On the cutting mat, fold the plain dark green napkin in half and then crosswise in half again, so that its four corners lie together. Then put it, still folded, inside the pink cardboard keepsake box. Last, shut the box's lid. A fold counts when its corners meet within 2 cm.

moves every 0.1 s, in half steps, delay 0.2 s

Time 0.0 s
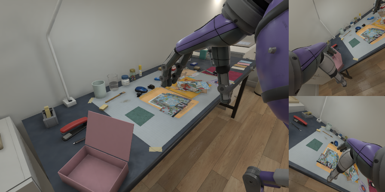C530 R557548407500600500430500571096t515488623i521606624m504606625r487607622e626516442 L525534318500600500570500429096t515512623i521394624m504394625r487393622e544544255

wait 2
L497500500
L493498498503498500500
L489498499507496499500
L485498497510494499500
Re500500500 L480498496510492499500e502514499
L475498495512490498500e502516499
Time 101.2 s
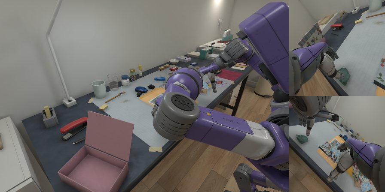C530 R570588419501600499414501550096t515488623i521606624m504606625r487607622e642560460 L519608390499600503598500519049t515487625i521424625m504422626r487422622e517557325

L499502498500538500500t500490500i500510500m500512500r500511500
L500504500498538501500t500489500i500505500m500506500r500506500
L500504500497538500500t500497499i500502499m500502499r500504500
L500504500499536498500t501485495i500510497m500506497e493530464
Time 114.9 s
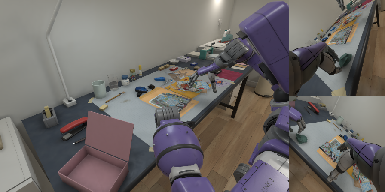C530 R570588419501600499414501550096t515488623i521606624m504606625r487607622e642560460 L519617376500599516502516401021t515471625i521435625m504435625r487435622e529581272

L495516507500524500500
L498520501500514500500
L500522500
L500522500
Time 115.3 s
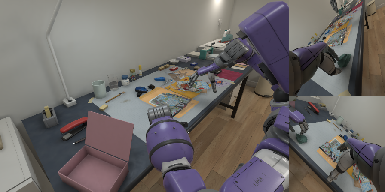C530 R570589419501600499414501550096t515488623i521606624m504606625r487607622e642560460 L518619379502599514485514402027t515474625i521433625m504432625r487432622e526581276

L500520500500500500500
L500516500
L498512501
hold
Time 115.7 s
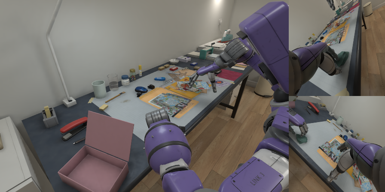C530 R570588419501600499414501550096t515488623i521606624m504606625r487607622e642560460 L518624379502599514482514403027t515474625i521433625m504432625r487432622e525581277

L500508500
hold
hold
L500506503494500500500
L500502503490500501500t500501500
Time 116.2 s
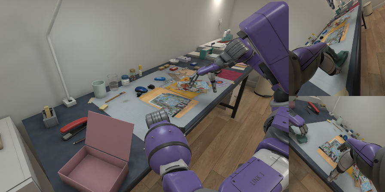C530 R571588419501600499414501550096t515488623i521606624m504606625r487607622e642560460 L518625379502599514482514403027t515474624i521433625m504432625r487432622e525581277

L500500503491500502500
hold
hold
hold
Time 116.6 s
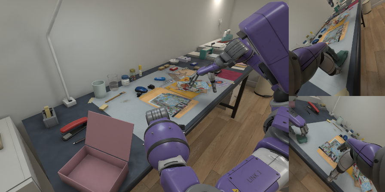C530 R570589419501600499414501550096t515488623i521606624m504606625r487607622e642560460 L518625379502600508482509402027t515474624i521433625m504432625r487432622e524581279

hold
Lt501493500
Lt501486500
hold
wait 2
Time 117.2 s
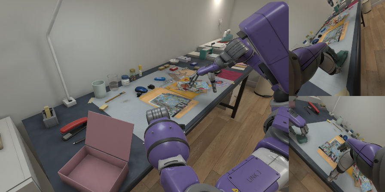C530 R570588419501600499414501550096t515488623i521606624m504606625r487607622e642560460 L518625379501600508482508402022t516469624i521433625m504432625r487432622e524581279

hold
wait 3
L500504500503500497500
L502506499506500498500
L500506497
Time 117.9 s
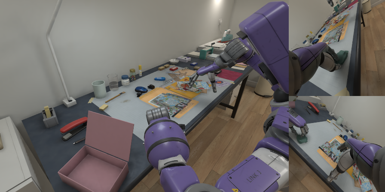C530 R570588419501600499414501550096t515488623i521606624m504606625r487607622e642560460 L518625379501600508482508402014t516461624i521433625m504432625r487432622e524581279

hold
Lt500501500
L500504500t499500500
Lt499499500i500507500m500507500r500507500
Lt499498499i501508500m500508501r500509501
Lt499497499i500508500m500509501r500509500
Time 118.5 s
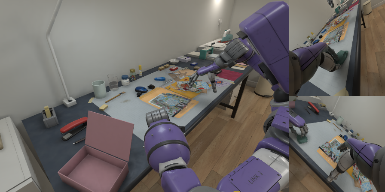C530 R570588419501600499414501550096t515488623i521606624m504606625r487607622e642560460 L518625379502599511482511402013t516460624i521432625m504432625r487432622e525581278

Lt500499500i500508500m500509500r500508499
Lt501502501i499508500m500506499
Li500506500
hold
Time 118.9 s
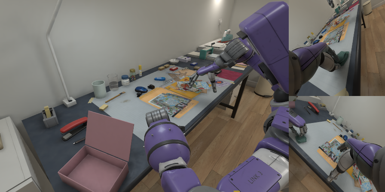C530 R570588419501600499414501550096t515488623i521606624m504606625r487607622e642560460 L518625379502599511483512402003t515458623i521440626m504442626r487442622e525581278

hold
hold
hold
Lt501496499i499504498
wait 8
L499500498496500501500
L500492500491500502500
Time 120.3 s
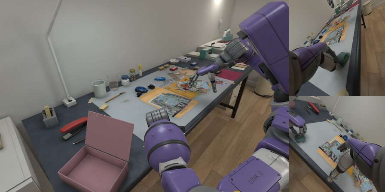C530 R570588419501600499414501550096t515488623i521606624m504606625r487607622e642560460 L518625379502599511482512402000t515459624i521445625m504445625r487445621e525581278

L501486504488498502500e489486518
L502480506488494502500
L502474509488488502500
L502474509488486502500
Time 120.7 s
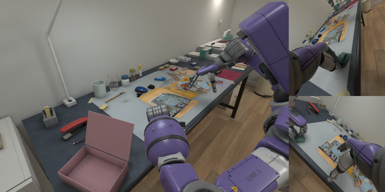C530 R570588419501600499414501550096t515488623i521606624m504606625r487607622e642560460 L518623379501600505483506402000t515459624i521445625m504445625r487445621e523580280

L501482507
hold
hold
hold
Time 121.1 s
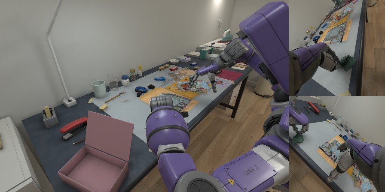C530 R570588419501600499414501550096t515488623i521606624m504606625r487607622e642560460 L518619380500600499490499400000t515459624i521445625m504445625r487445621e522578284

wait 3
L499494508490490501500
L496486517479480500500
L493482522474474501500
L493482522474474501500
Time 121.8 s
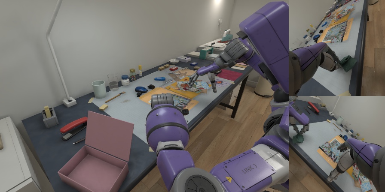C530 R570588419501600500414501550096t515488623i521606624m504606625r487607622e642560460 L518618381500600495495495400000t515459624i521445625m504445625r487445621e521577285

L491486523473476499500
L489490525472478498500i500503499
L485496526472478495500e487472571
L484500527472478495500e491474573
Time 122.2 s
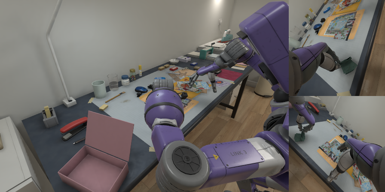C530 R570588419501600500414501550096t515488623i521606624m504606625r487607622e642560460 L517614385504597476513475404000t515459624i521445625m504445625r487445621e516572298

L481502527472478495500e494480576
L479504528471480493500e497486576
L478506529471480491500e502488580
L476508531471482491500e506494584
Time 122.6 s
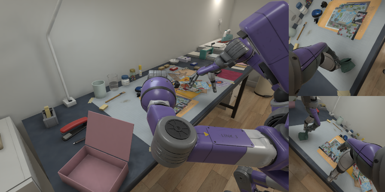C530 R570589419501600500414501550096t515488623i521606624m504606625r487607622e642559460 L513614390514589457526455415000t515459624i521445625m504445625r487445621e515568314

L476512534472482489500e510498589
L473518533472484489500e515504589
L472520535474486488500
L473520533475488489500
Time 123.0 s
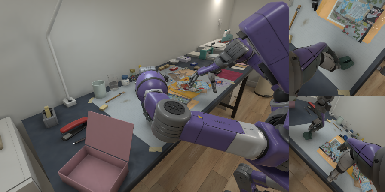C530 R570589419501600500414501550096t515488623i521606624m504606625r487607622e642560460 L509616396528577443532436430000t515459624i521445625m504445625r487445621e516566331

L475522532481492490500
L476520528486496493500
L480516522492498496500
L485512516
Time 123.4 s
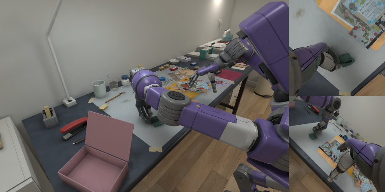C530 R570589419501600500414501550096t515488623i521606624m504606625r487607622e642559460 L504619402537565434532424443000t515460624i521445625m504445625r487445621e521570351

L491506508498500501500
hold
hold
hold
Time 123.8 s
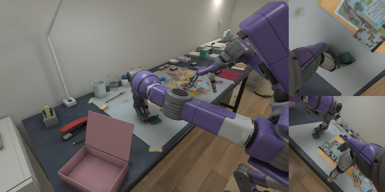C530 R570588419501600500414501550096t515488623i521606624m504606625r487607622e642559460 L501621405539562432531421446000t515460624i521445625m504445625r487445621e527573362

hold
L500496506505500503500
L496490511510500505500
L495488515512500508500
L493490516512500508500
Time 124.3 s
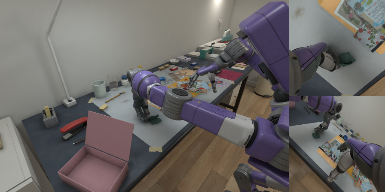C530 R570589419501600499414501550096t515488623i521606624m504606625r487607622e642560460 L501621406539563433531422445000t515460624i521445625m504445625r487445621e526573362

L494492518514500507500
L494496518512500505500
L494500518511500507500
L494502518512500508500
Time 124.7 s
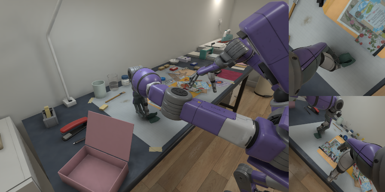C530 R570588419501600499414501550096t515488623i521606624m504606625r487607622e642560460 L500619409535571439535429439000t515459624i521445625m504445625r487445621e525571359

L495502515514500507500
L493504514514500507500
L495508512512500508500
L496510511512500508500
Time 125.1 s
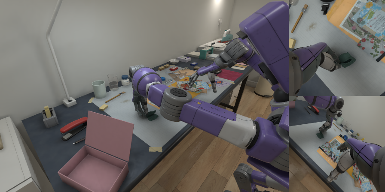C530 R570588419501600499414501550096t515488623i521606624m504606625r487607622e642560460 L498620413531577445538437433000t515459624i521445625m504445625r487445621e524570357

L496510511512500505500
L498510510508500504500e497496490
L498506507504500502500
hold
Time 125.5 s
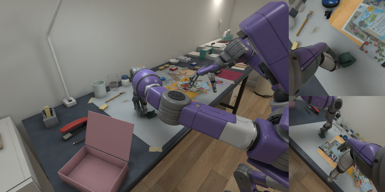C530 R570588419501600499414501550096t515488623i521606624m504606625r487607622e642560460 L497622416527584452541445427000t515459624i521445625m504445625r487445621e522571353

hold
hold
L500498500503500503500t500508500i500495500m500495500r500495500
L502494499505500503500t500515500i500487500m500489500r500490500
